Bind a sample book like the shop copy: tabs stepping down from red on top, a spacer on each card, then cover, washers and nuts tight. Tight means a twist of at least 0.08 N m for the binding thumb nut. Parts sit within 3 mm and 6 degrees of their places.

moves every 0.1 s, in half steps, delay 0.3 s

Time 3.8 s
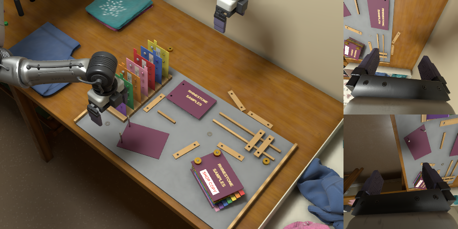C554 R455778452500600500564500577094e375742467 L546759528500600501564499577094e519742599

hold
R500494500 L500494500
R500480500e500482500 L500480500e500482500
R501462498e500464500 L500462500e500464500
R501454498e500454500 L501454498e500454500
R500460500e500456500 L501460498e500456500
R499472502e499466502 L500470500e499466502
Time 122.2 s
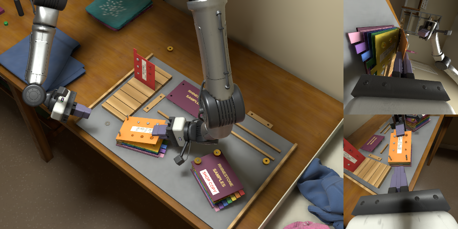C554 R434810472592538487486500401000e406739538 L486821462405527519474404508001e532733423

hold
hold
hold
hold
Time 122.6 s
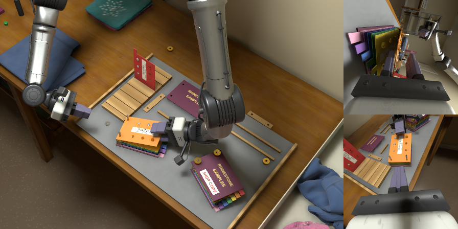C554 R434810472592538487486500401000e406739538 L486821462405527519474404508034e532733423

hold
L516496496501498498500
L535490492500496496500
L557486489503494490500
L572484488506490485500
L587488497508486482500
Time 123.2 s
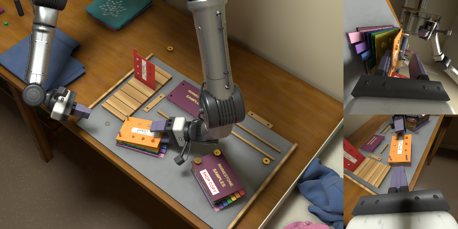C554 R434810472592538487486500401000e406739538 L486821462405527518474404508044e533732423

L599496509509482477492
L608504521513474466500
L614510527516466456500e553480508
L618512531517464450500
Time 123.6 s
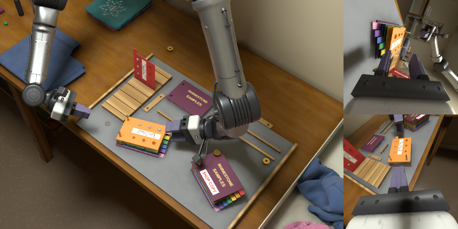C554 R434810472592538487486500401000e406739538 L501818460408536513464407502044e542727420

L620512537518462448500
L619514541519462447500
L617514545520462449500e536492521
L615514546520462449500e527496520
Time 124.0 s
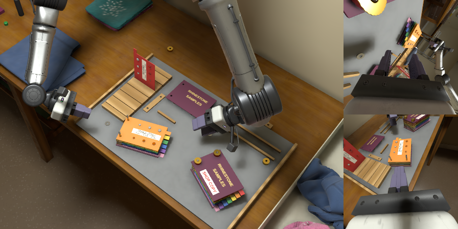C554 R434810472592538487486500401000e406739538 L525820465421561498440422482044e554723422

L612516546518462448500e524498523
L609518547518462448500e521502524
L604518548517464450500e514506524
L587516541516468456500
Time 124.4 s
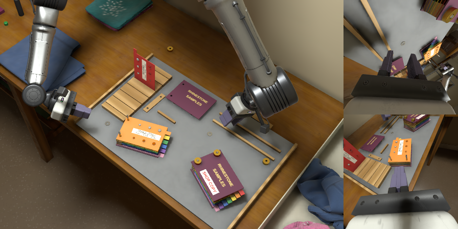C554 R434810472592538487486500401000e406739538 L551823475451587491425453453036e562721426

L569514533514474464500
L545512522510482475500
L526510515506490485500
L512506507502496492500
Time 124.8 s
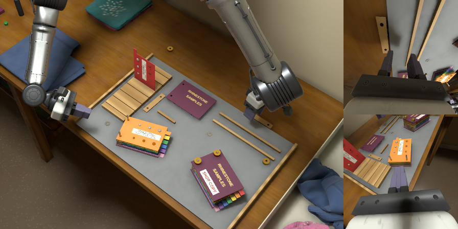C554 R434810472592538487486500401000e406738537 L572826485486599495430487430036e566722431

hold
L500500500
hold
hold
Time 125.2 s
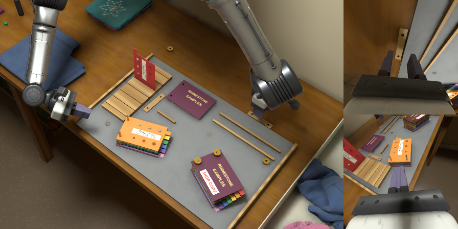C554 R434810472592538487486500401000e406738537 L579828488500600499436499423036e566723433

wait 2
L500504500500500500464
L502510501
L503514502
L503516502
L502518501
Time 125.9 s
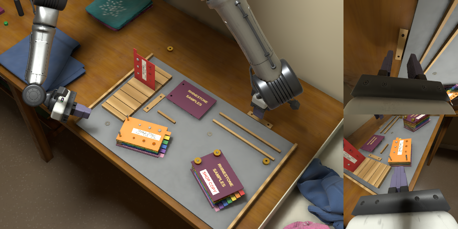C554 R434810472592538487486500401000e406738537 L580828488500600499436499423036e566723433

L502518501
L501516503
L502516501
L500520500
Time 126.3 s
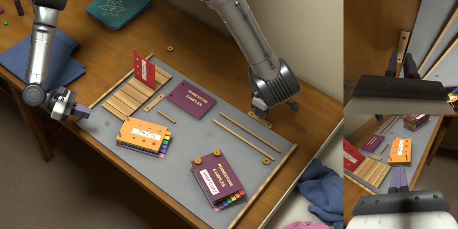C554 R434810472592538487486500401000e406738537 L580832488500600499436499423014e565725436

L500524500
L500526500e487516515
L500524500
L500516500
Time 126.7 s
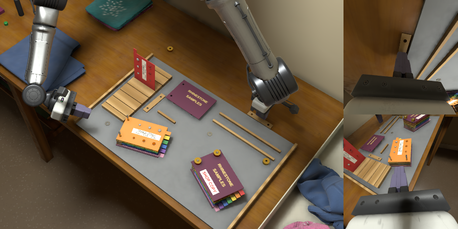C554 R434810472592538487486500401000e406738537 L580836489500600499436499423000e564727439

L502506501
L505506503
L509506508
L514506515
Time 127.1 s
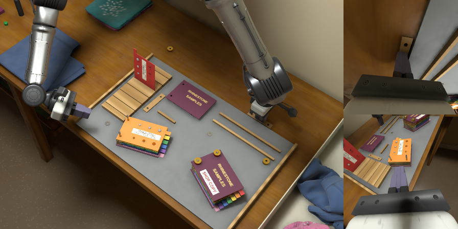C554 R434810472592538487486500401000e406738537 L580840489500600499436499423000e563729441

L517508519
L498500499500500500514
L497500501500500500505
hold
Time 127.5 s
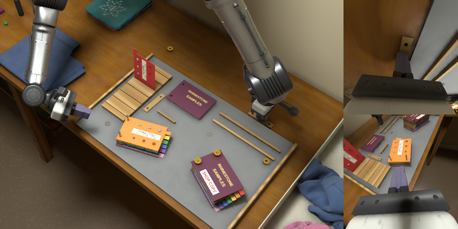C554 R434810472592538487486500401000e406738537 L581840490500600499436499423000e563730442

L500500500
hold
L500494500500500500536
L500478500
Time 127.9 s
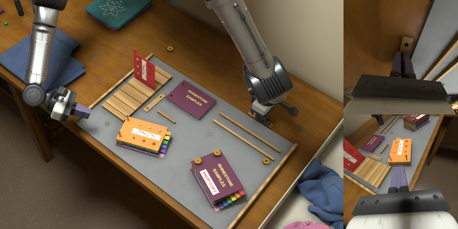C554 R434810472592538487486500401000e406738537 L581840490500600499436499423009e563730442

L503462499
L504448500
L506448506
L509466512
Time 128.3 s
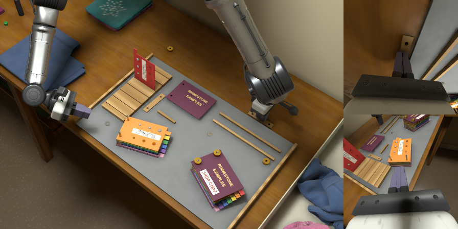C554 R434810472592538487486500401000e406738537 L581838490500600499436499423000e564728441

L509484512
L505496507
hold
hold
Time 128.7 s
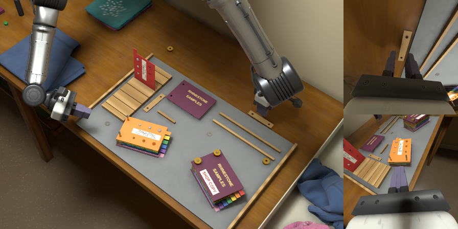C554 R434810472592538487486500401000e406738537 L582828491500600499436499423030e567723436

hold
hold
L500500500
hold
hold
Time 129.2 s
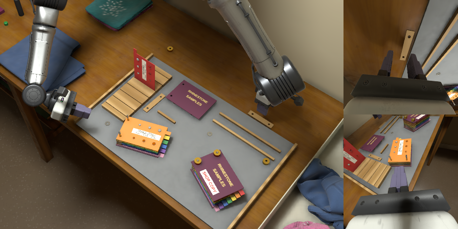C554 R434810472592538487486500401000e406738537 L583828492500600499436499423036e568723436

L498504499500500500464
L498508496
L494514494
L492518491
L492520491e484512500
L492520491e484512500
L492518493e489508503
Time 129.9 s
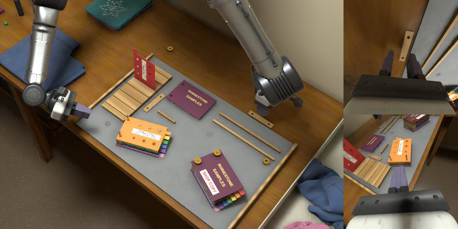C554 R434810472592538487486500401000e406738537 L583829491500600499436499423029e567724437

L497516494501500498500
L499518497
L498524499
L499526502
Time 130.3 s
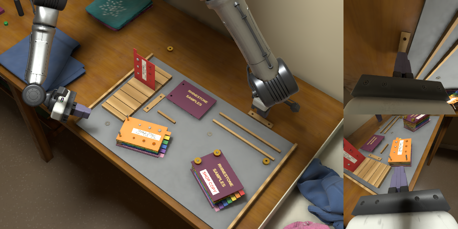C554 R434810472592538487486500401000e406739538 L581833489500600499436499423000e565726437

L500524500
L500516500
hold
L505504503
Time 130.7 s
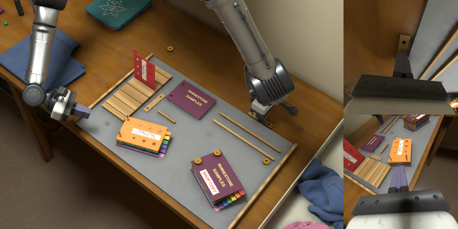C554 R434810472592538487486500401000e406738537 L580838489500600500436500423000e563728440

L508504509
L514504515
L516504521
L516504521
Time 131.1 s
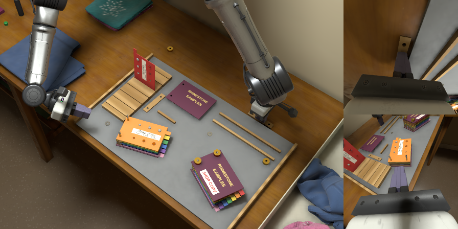C554 R434810472592538487486500401000e406738537 L581840489500600499436499423000e563729441

L515504522
L516506523
L515506518
L510504510
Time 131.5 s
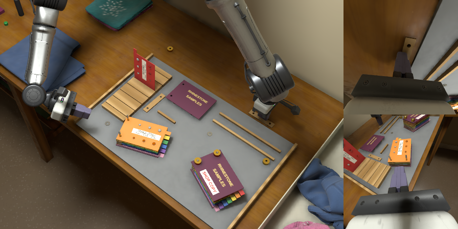C554 R434810472592538487486500401000e406738537 L583840491500600499436499423000e564730444

L502490504
L501468498
L499452495500500500536e510478459
L495456488
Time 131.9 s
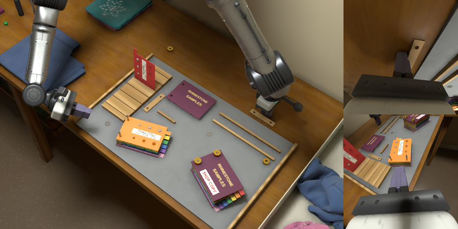C554 R434810472592538487486500401000e406738537 L586840495500600499436500423000e565731448

L490468485
L491480488
L493488492
L496494495
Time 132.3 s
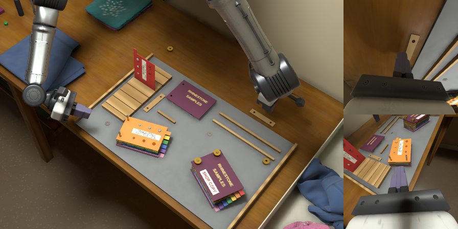C554 R434810472592538487486500401000e406739538 L586832494500600499436500423001e567727441

hold
hold
hold
hold
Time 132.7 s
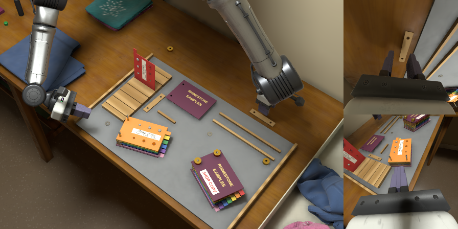C554 R434810472592538487486500401000e406739538 L584829492500600499436500423036e567724438

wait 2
L497506498500500500490
L493510496
L491516492
L489522491
L492534493
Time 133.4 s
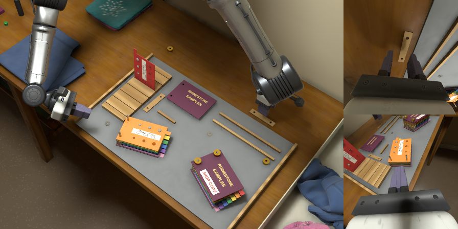C554 R434810472592538487486500401000e406738538 L584830492500600499436500423036e567725438

L497544498
L500538500
L500526500
L501512498
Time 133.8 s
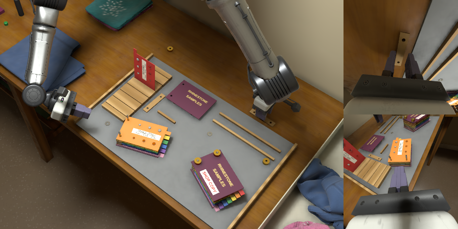C554 R434810472592538487486500401000e406738538 L582836490500600499436499423026e565727439

hold
hold
L500500500500500500474
hold
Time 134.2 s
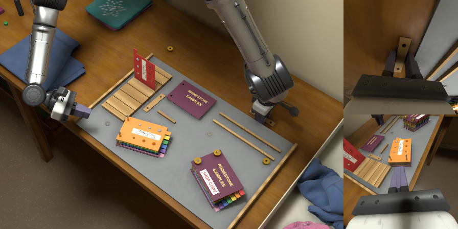C554 R434810472592538487486500401000e406738538 L582841490500600499436500423026e564730444

hold
hold
hold
hold
hold
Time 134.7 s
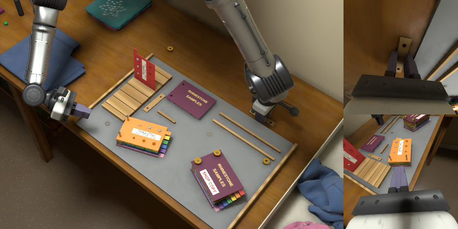C554 R434810472592538487486500401000e406738538 L582841490500600499436500423019e564730444

hold
L497482501
L489464498e500486468
L458456492500502500500
L420460486500508500500
L386464485500520500500
L367466483500534500500e442500441
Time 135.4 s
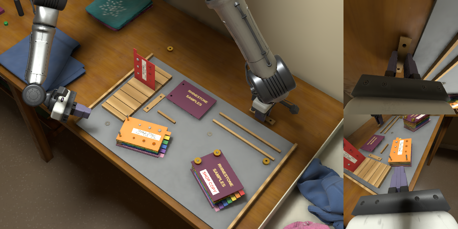C554 R434810472592538487486500401000e406738538 L581837491500600499436500423019e564728441

L358472482500544500500e424508447
L357478484499548502500e416512454
L359480483500548500500e410512460
L360480482500548500500e418508466
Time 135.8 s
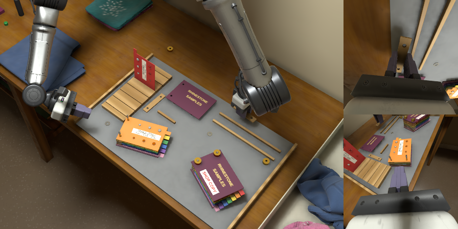C554 R434810472592538487486500401000e406738537 L560829488501600499426500433019e557726428

L360482482500548500500e421504473
L361482484500548500500
L359482483500548500500
L359484481500546500500
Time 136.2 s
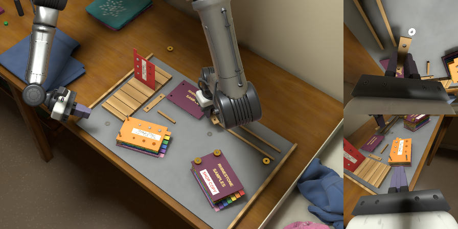C554 R434810472592538487486500401000e406738538 L530824484500600499407500462019e539728420

L362486475500548500500
L363486474500548500500e401484487
L365486473500542500500
L372488474502534501500
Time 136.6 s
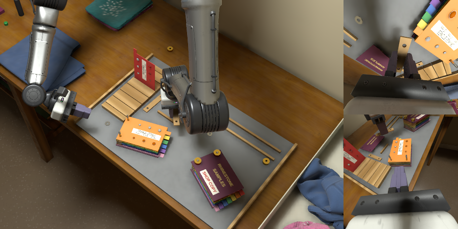C554 R434810472592538487486500401000e406738537 L500820480500600499400500496019e518728415

L390496478502522501500
L417506484
L453516494
L481520496
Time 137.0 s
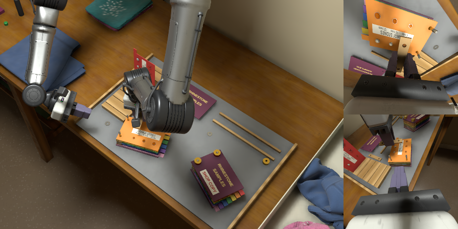C554 R434810472592538487486500401000e407738537 L472817474500600500404500527019e497724413

L498514499
hold
hold
hold
